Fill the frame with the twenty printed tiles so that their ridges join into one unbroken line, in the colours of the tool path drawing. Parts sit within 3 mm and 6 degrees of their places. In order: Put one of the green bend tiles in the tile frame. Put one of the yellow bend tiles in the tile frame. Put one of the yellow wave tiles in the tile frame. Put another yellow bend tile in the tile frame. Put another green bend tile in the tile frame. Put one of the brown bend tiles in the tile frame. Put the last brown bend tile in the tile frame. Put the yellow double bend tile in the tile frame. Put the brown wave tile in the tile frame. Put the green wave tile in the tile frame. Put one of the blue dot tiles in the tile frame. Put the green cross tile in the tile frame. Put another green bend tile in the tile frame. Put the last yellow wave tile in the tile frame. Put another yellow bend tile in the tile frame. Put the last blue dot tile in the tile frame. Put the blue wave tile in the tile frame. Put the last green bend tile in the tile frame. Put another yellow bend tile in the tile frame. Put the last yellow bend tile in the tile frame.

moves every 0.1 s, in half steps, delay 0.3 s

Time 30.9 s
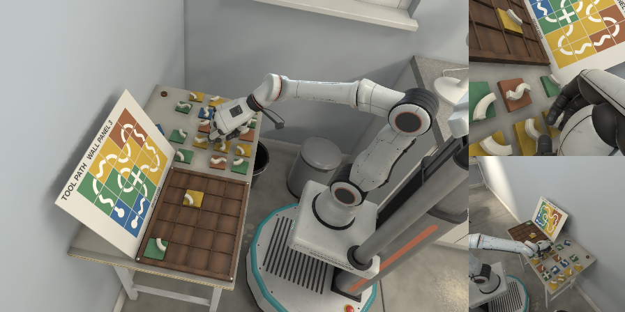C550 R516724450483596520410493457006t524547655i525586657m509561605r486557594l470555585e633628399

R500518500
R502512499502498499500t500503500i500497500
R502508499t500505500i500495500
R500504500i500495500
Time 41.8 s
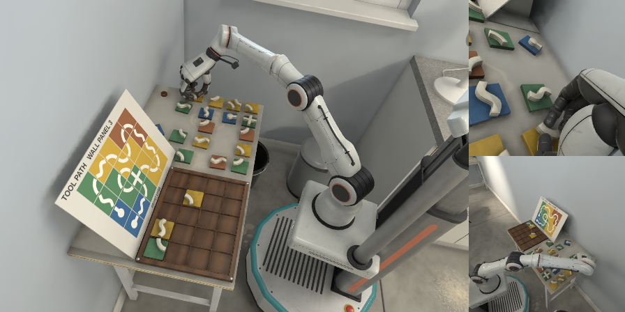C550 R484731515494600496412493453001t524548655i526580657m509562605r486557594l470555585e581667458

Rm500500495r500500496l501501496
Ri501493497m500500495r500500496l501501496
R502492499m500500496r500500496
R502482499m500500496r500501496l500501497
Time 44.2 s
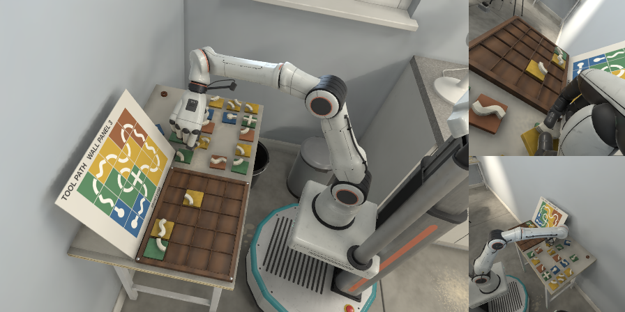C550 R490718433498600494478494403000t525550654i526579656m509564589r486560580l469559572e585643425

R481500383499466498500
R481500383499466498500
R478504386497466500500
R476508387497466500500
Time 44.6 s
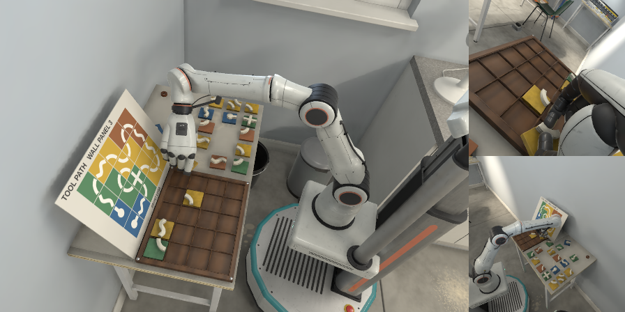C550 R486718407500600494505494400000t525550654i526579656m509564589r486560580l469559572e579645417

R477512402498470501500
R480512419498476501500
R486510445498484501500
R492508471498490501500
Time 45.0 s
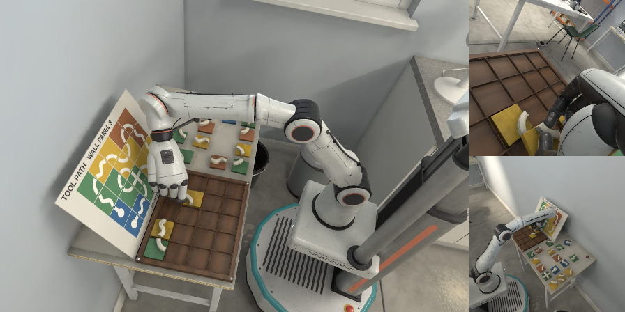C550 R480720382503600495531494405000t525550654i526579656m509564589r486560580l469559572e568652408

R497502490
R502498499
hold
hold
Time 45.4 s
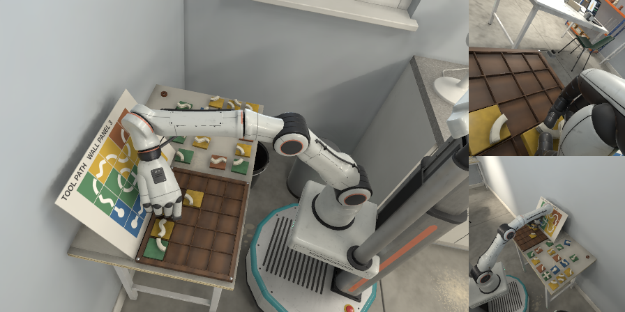C550 R477723371503600495542494409000t525550654i526579656m509564589r486560580l469559572e560660402

R501498502498500501500
hold
hold
hold
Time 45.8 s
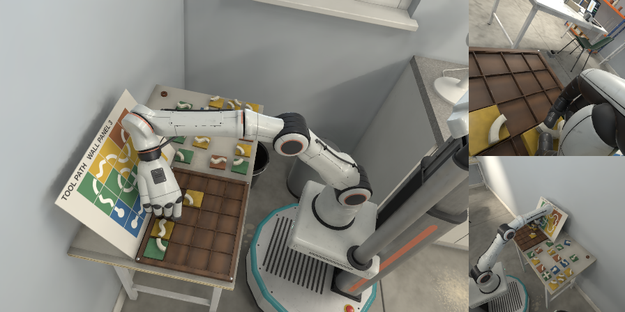C550 R477723371503600494542494409000t525550654i526579656m509564589r486560580l469559572e560660402

hold
R504496505
hold
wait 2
R503504500503502498500
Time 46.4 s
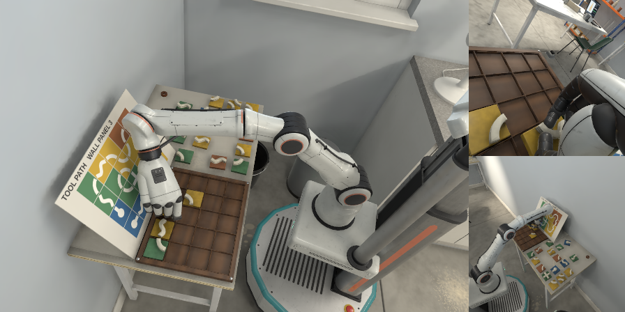C550 R477723371503600494542493409000t525550654i526579656m509564589r486560580l469559572e560660402

R503510500505504496500
R503514500
R504516502502502499500
R504514502
R501512502
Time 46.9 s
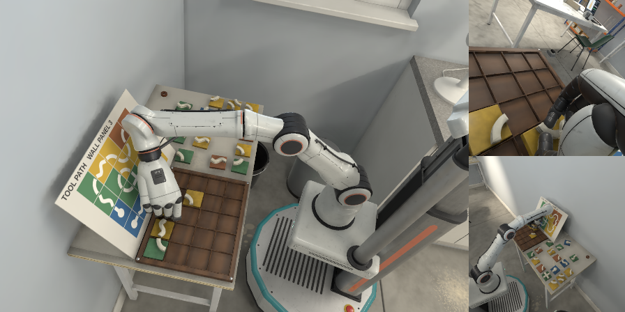C550 R477724371504600496540494409000t525550654i526579656m509564589r486560580l469559572e560660402

R501508502
R503508500t500505498i501495497
R505506496t500501500i500498499
R506506495t500499500i500501500
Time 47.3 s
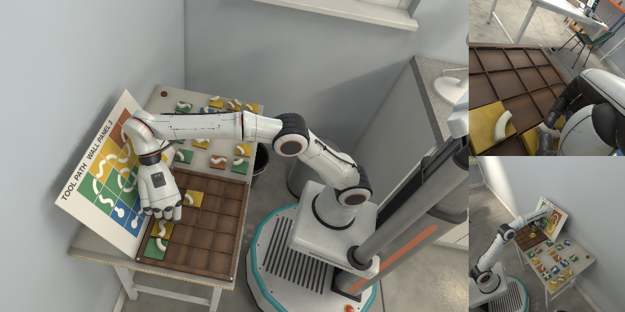C550 R477728371505600496539495408000t525550654i526579656m509564589r486560580l469559572e560660402

R505502496t500498500
Rt500498500i499502500
Rt500498500i499503500
Rt500496500i499505500
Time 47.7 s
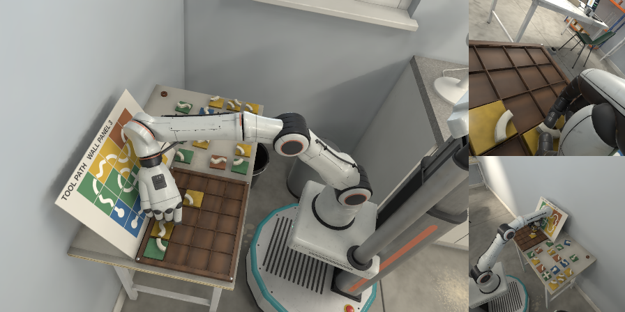C550 R478729371505600496539495408001t524550654i526579656m509564589r486560580l469559572e560660401

hold
Rt500496501i499503501
R501490502i500502501
R502482503
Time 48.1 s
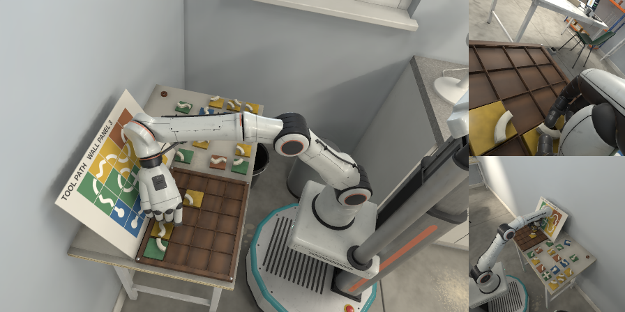C550 R478729370505600496539495408006t524546653i525583656m509564589r486560580l469559572e560660401

R505470509500504500500t501501500i500502500m500499505r500499502l501498503
R509462521500508500500t500503500i500501500m500498510r500499505l500498505
R516458543498518501500m500497511r500496507l501496506
R523464568498530501500m499499510r500498508l501498507
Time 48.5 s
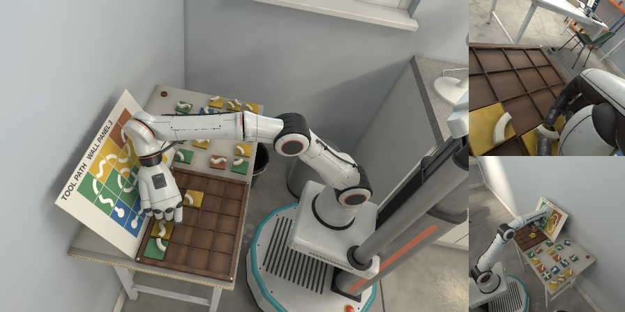C550 R478727371505600496539495408010t524543654i525586657m509564589r486560580l469559572e560660401

R529474594498540501500t500501500m499500506r500500506l501500505
R535486607498546501500r500501505l500501504
R535494614500550500500m500501502r500500503l500500503
R532496617501550502500r500500503
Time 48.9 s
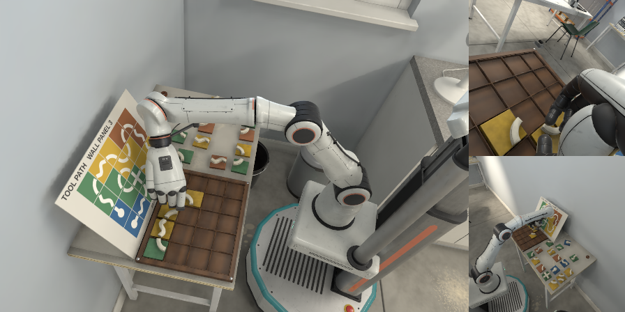C550 R482719382504600495522495403006t524546654i525587657m509561602r486557588l470555580e568652406

R526498616501548502500m500500502r500500502l501500502
R525498620501548502500
R520498621501548502500
R515498620501550502500
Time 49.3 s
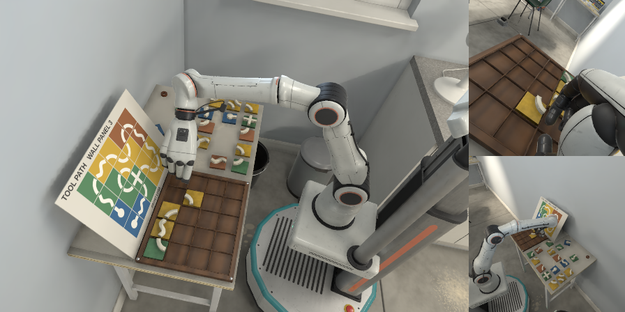C550 R489719407501600494485494401006t524547654i525587657m509562604r486558593l469555584e584641414

R503500622501550502500
R488502618504548502500
R468508608504548502500
R449514595504546502500
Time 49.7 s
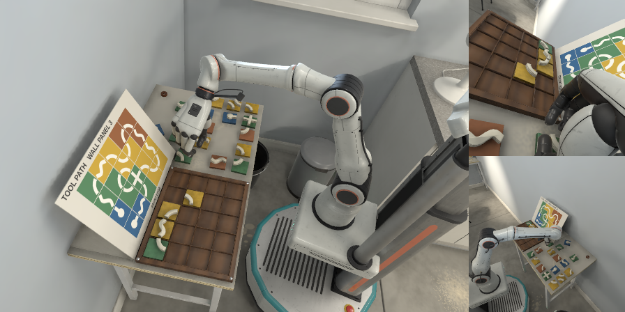C550 R492719433498600493449493414006t524547654i525587657m509561605r486558594l470556585e594637420

R439518568504540502500
R438518541504532502500
R455514517505520504500
R477510503504508505500
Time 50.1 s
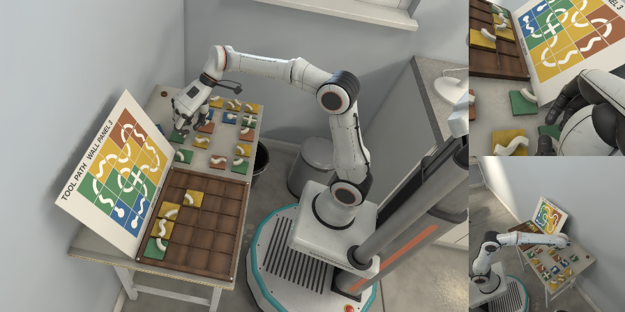C550 R484721456496600494422493437006t524547654i525587657m509561605r486558594l470556585e593639426

R490504497
R498500497502500503500
R500498497
hold
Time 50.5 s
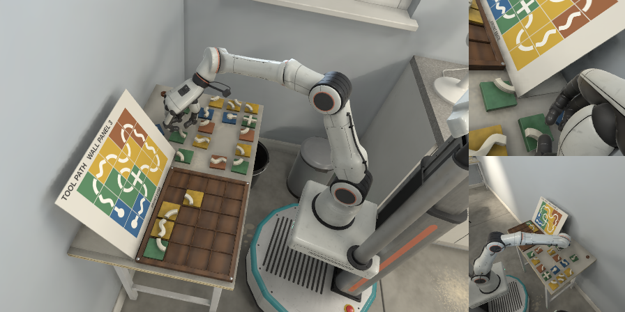C550 R476724460495600495415494448006t524547654i525587657m509561605r486558594l470556585e589642428

hold
hold
R500498497
hold
R500500497
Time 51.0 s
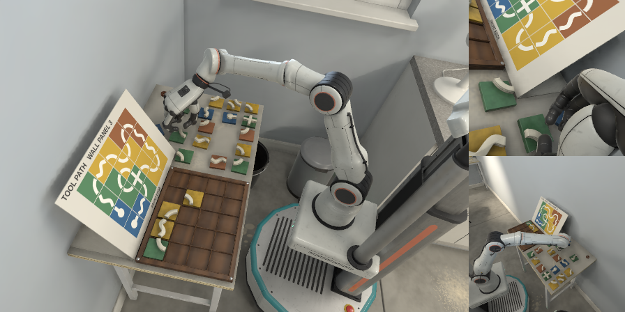C550 R476724460494600496415493448006t524547654i525587657m509561605r486558594l470556585e589642428

hold
hold
hold
R503506500
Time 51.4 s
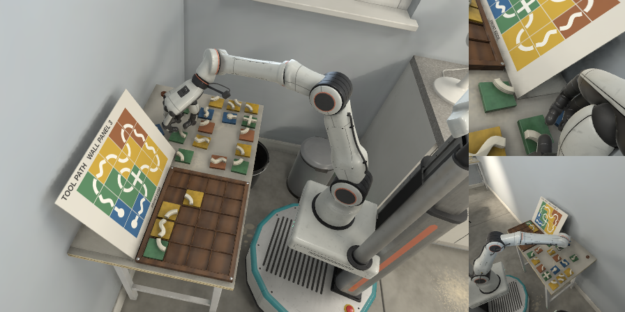C550 R475725459494600496415493448006t524547654i525587657m509561605r486558594l470556585e589642428

R502516499
R502522499
R502522499
R502516499
R502512499t500502500i500497500
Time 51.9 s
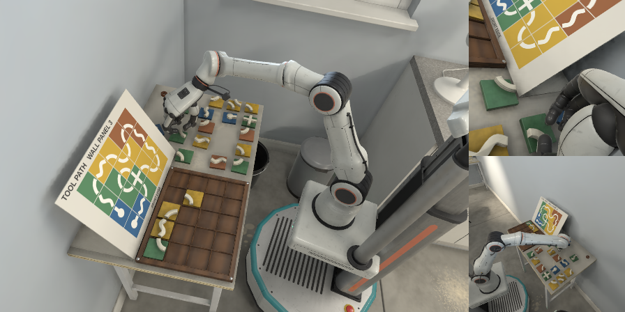C550 R475727459494600496415493448006t524547654i525587657m509561605r486558594l470556585e589642428

R502506499t500505500i500495500
R503504500i500495500
Rt500499500i501494499
Ri501494500
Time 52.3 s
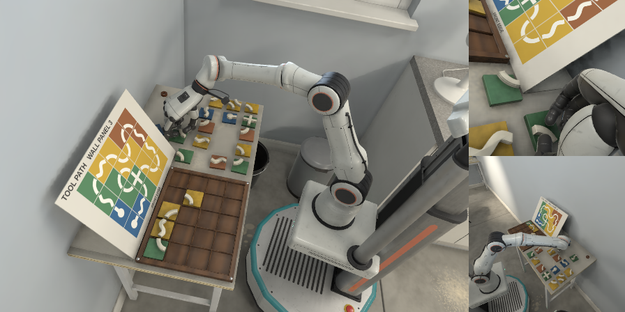C550 R475731459494600496415493448005t524548654i525586657m509561605r486558594l470556585e588642428

Rt500499500i500499499
Rt500504499i500498498m500500497r500500498l500500498
Rt501508497i501496496m500499495r500500496l500500496
Ri501494497r500500496l501500496
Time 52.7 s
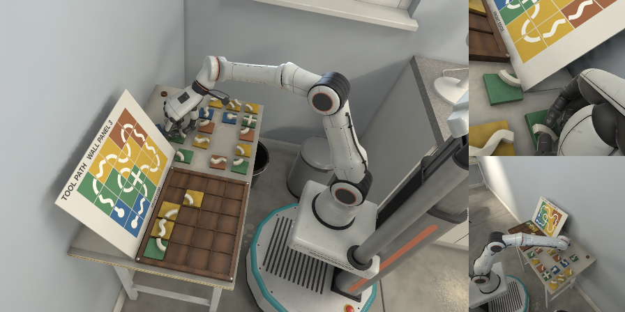C550 R476731459494600496415493448001t524548654i526580657m509561605r486558594l470556585e588642429

R502496499t501507498m500500495r500500496l501501496
R502488499i501494498m500500495r500500496l501501496
R502476499r500500496
R503462500t501507497i501493497m500500496r500501496l500501497
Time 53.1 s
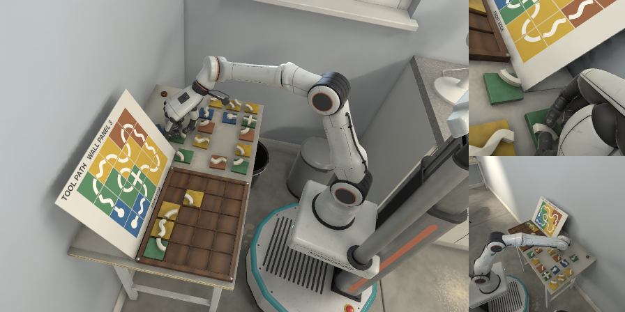C550 R476732459494600496415493448000t525551654i526580656m509561601r486557590l470556581e588642429

R508454497m500500496r500501496l500501497
R523452487
R539458472500498500500m500501496r499501496l500501497
R549472442
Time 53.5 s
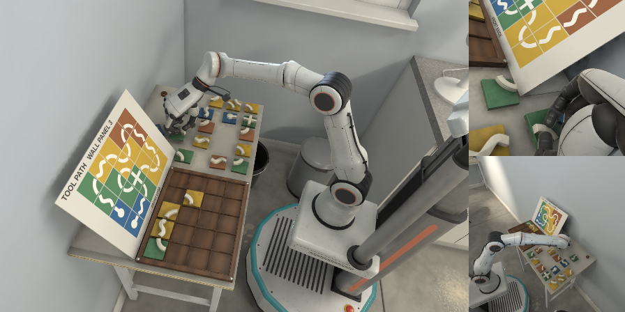C550 R476726459494600496415493448000t525551654i526580656m509561595r486558585l470557576e589642428

R548486415
R542492394500498497500m500502498r500502498l500501499
R530496386
R521498380499496498500
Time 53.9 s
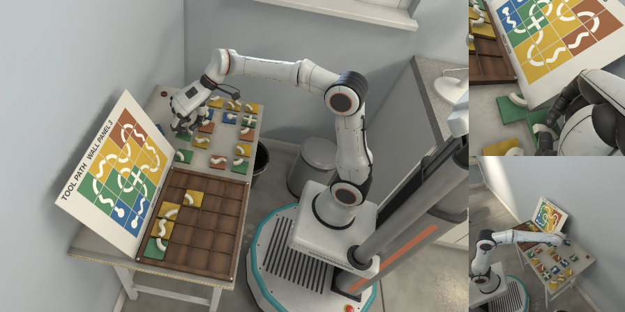C550 R484719450494600496415493447000t524551654i526580656m509562591r486559581l469559573e597636422

R515498382
R511498380
R510498379498498501500
R509498381
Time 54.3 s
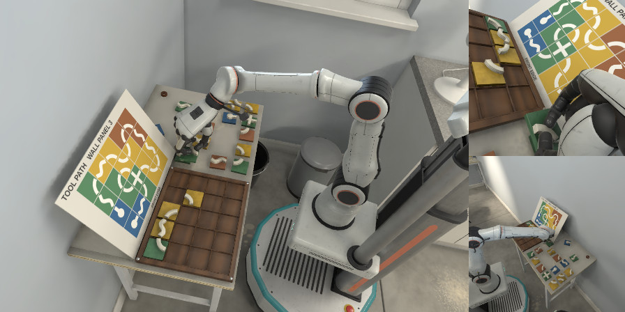C550 R490719425495600497416494446000t524551654i526580656m509564589r486560579l469560572e609631411

R507498381498498501500
R505500382497498500500
R504502381497498500500
R502506382498496501500
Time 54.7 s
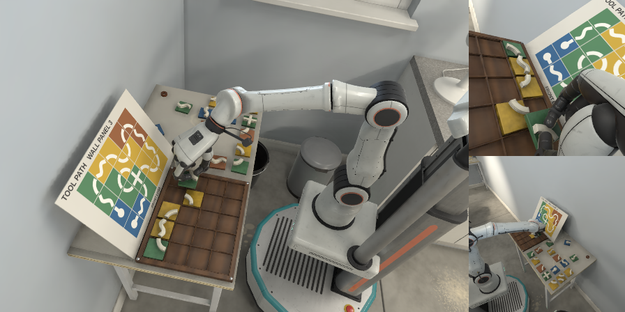C550 R491719398495600497416494445000t524551654i526580656m509564589r486560579l469560572e616629404

R500510389
R498512406
R499512427
R501508456
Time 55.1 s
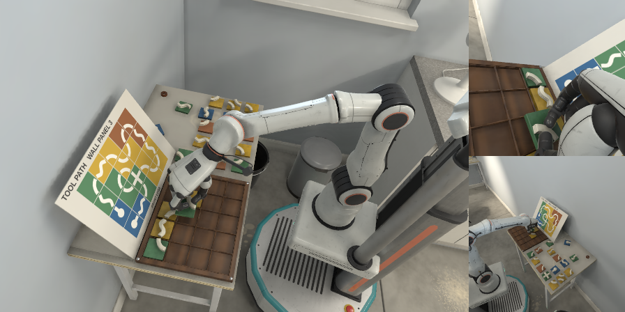C550 R491720372495600498418495444000t524551654i526580656m509564589r486560579l469560572e618629401

R501504479
R501500494
hold
R500498503
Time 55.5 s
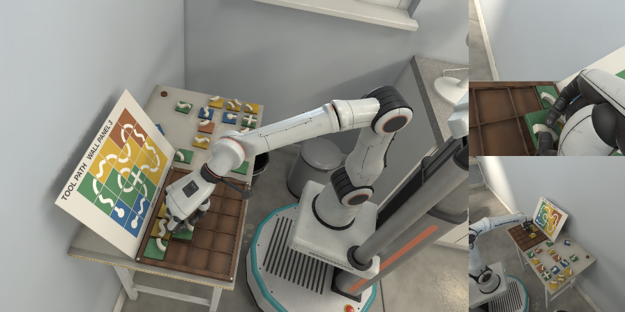C550 R491723358495600497418495443000t524551654i526580656m509564589r486560579l469560572e615629399

R500498503498500501500
hold
hold
hold
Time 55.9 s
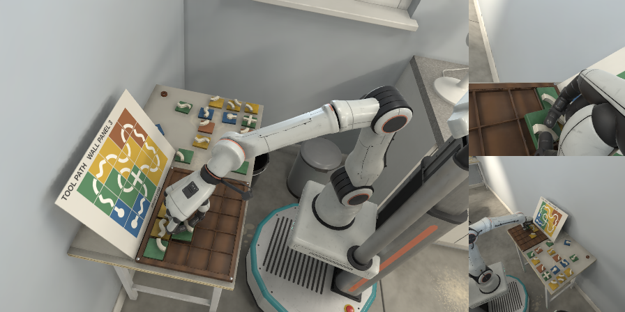C550 R490723358495600497418494443000t524551654i526580656m509564589r486560579l469560572e615629399

hold
hold
R502496503
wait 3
R501504502500502497500
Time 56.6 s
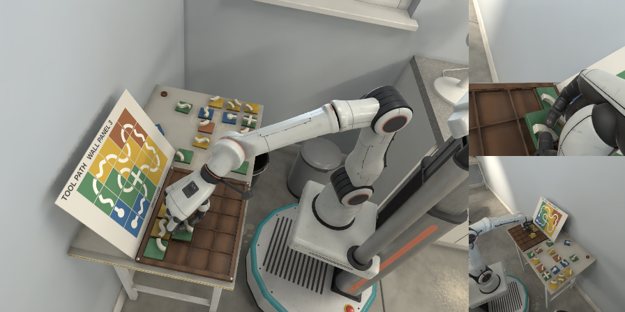C550 R490723358494600496418493444000t524551654i526580656m509564589r486560579l469560572e615629399

R501510502499504496500
R501514502500504497500
R501516502500504500500
R503514500
R503512500
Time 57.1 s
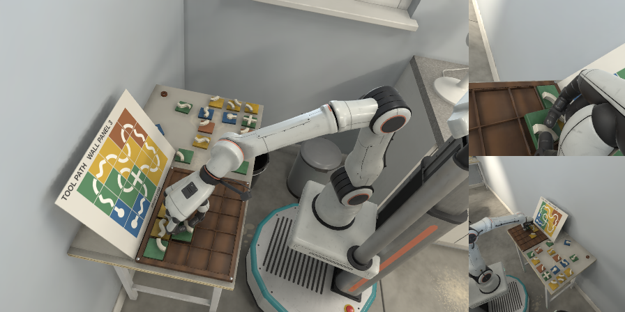C550 R490725358497600496417495445000t524551654i526580656m509564589r486560579l469560572e614629399

R503510500
R501508502t500506497i501495498
R498504501t500502499i500498499
R496502498500500500500t500499500i500501500
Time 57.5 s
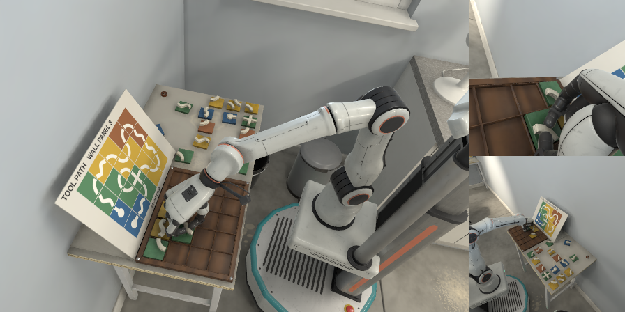C550 R491728358496600496416495446000t524551654i526580656m509564589r486560579l469560572e613629399

Rt500499500
Rt501498500i500502500
Rt501498500i500503500
Rt500497500i499504500
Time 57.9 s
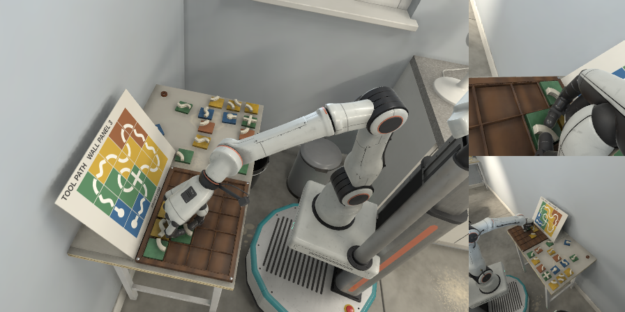C550 R490729357497600496416495446001t524549654i526580656m509564589r486560579l469560572e612629399

Rt500497500
R501496502
R501486502t501497501
R502474506500502500500t501499501i500502500m500499502r500499501l500499501
R508464517500504500500t500501500m500499508r500499505l501497504
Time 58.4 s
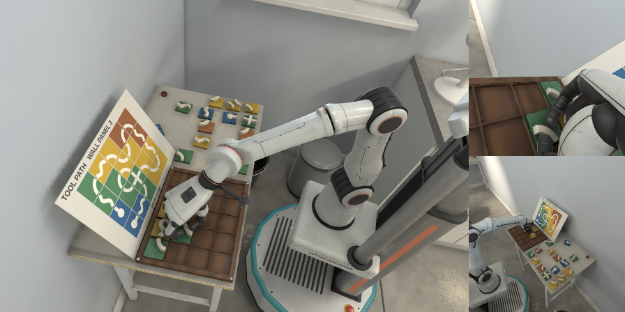C550 R490729357497600496416495446006t524547654i525584656m509564589r486560579l469560572e612629399

R517460538497512500500m500499508r500498505l501497508
R529458564496522498500m500500509r500498510l501498505
R538468589495528496500t500501500m500500503
R546480609495534496500m500500503r500499506l500500502
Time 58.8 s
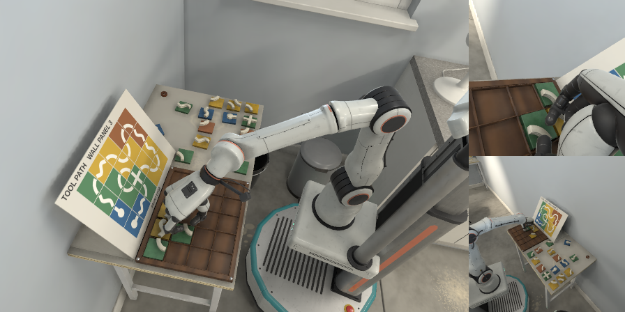C550 R491724360497600496414495449008t525545654i525586656m509563594r486559582l469557575e614629399

R552494616495538496500m500500503r500500503
R557498623495542496500r500500503l500500502
R557500626495542496500m500500503l501500502
R555500624496540498500m500500503l501500502
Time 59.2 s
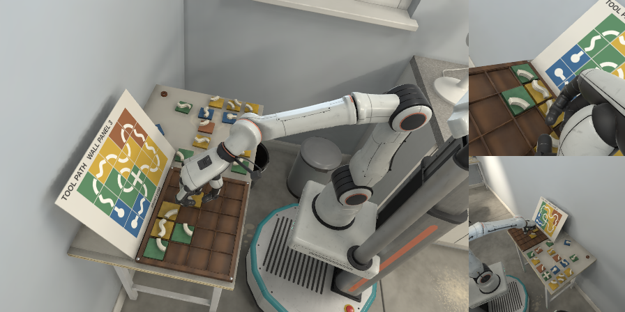C550 R500718380496600491405494470007t525547654i525587656m509562600r486557591l469556580e629628402

R554502622496540498500l500500502
R554502625496540498500m500500502l500500502
R553502624496540498500
R555502624496542498500l501499501
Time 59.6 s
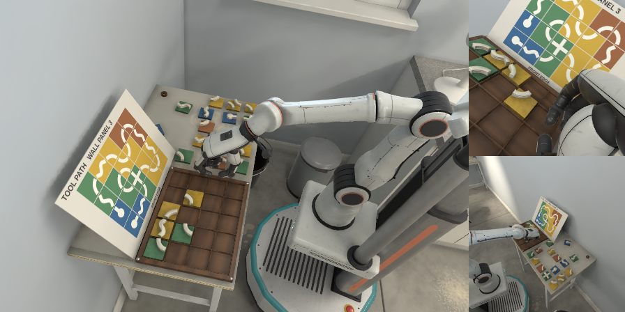C550 R512718406493599486400493501006t525547654i525587656m509562604r486557594l470556582e645629399

R555504624496542498500
R555506624497542500500
R554512622498540501500
R553518618498540501500
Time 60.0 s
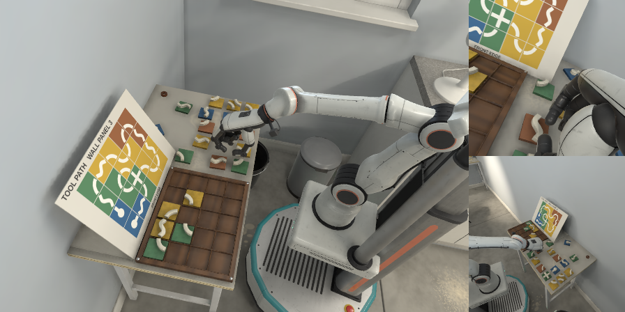C550 R524718432487598483406494532006t525547654i525587656m509562605r486557594l470556584e651632390

R548522605497536500500
R541522589500530500500
R528520562502520499500
R515516536502512499500
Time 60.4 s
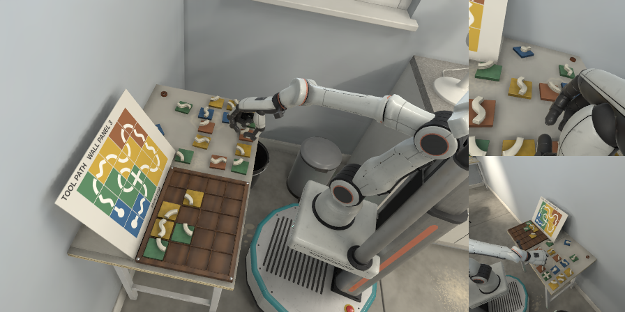C550 R535721458480596483420494559006t525547654i525587656m509562605r486557594l470555584e648632384

R508508517503506498500
hold
hold
hold
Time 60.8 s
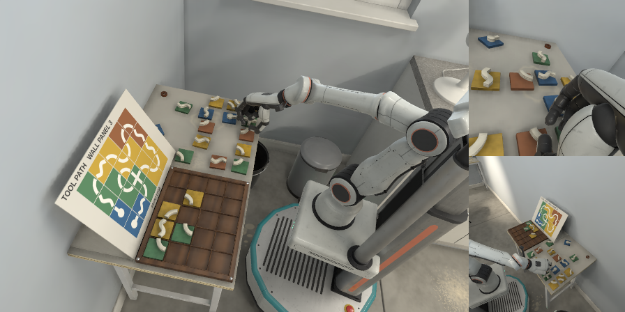C550 R540724469477596484428494569006t525547654i525587656m509562605r486557594l470555584e643631384

hold
hold
R497502500
hold
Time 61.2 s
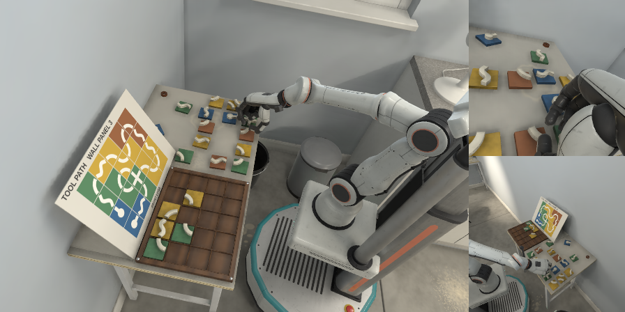C550 R540724469478596486428494570006t525547654i525587656m509562605r486557594l470555584e643631384

hold
hold
R501508502
R501518502
R501524502
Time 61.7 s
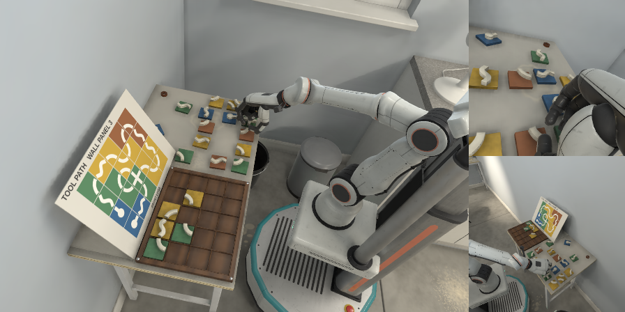C550 R540725469478596486428494569006t525547654i525587656m509562605r486557594l470555584e643631385

R501524502
R500520500
R500512500t500502500i500498500
R500508500t500504500i500496500
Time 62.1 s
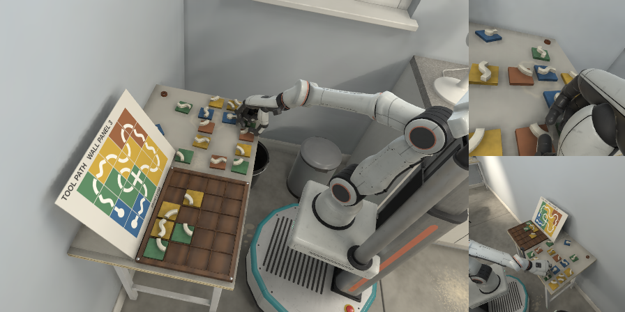C550 R540729470478596486428494569006t525547654i525587656m509562605r486557594l470555584e642630386

R500504500498500501500
R500502500t499504500i500495500
Rt500498500i501495500
hold
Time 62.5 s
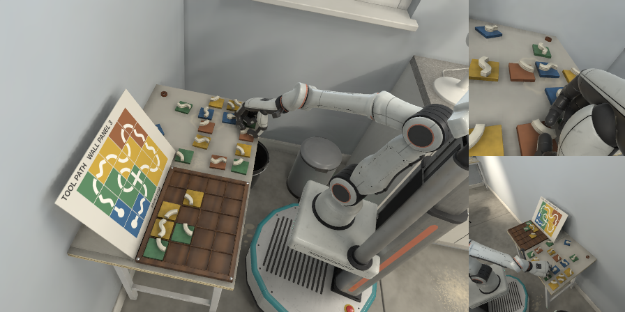C550 R540732470478596485428494569003t525549654i525584656m509562605r486557594l470555584e640630387

Rt500499500i500499499
Rt500504499i500498498m500500498r500500497l500501498
Rt500507498i500496497m500499495r500500496l501500496
Rt500507497i501495497r500500496l501501496
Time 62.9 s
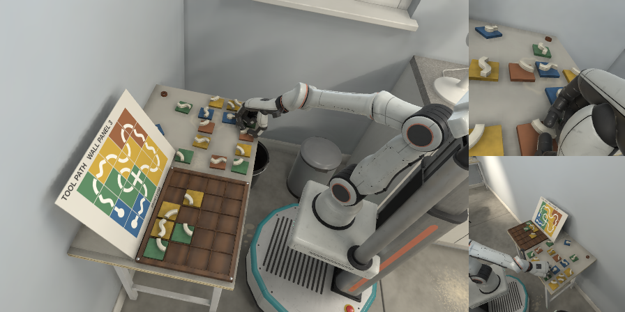C550 R540732470478596485428494569001t525549654i526580657m509562605r486557594l470555584e640630387

R500490500t500507498i501494498m500500495r500500496l501501496
R500478500m500500495r500500496l501501496
R499464498t501505499i501495498r499500496
R498456497t501503499i501497498m500500496r499501496l500501497
R490454487500502500500i501496498m500500496r500501496l500501497
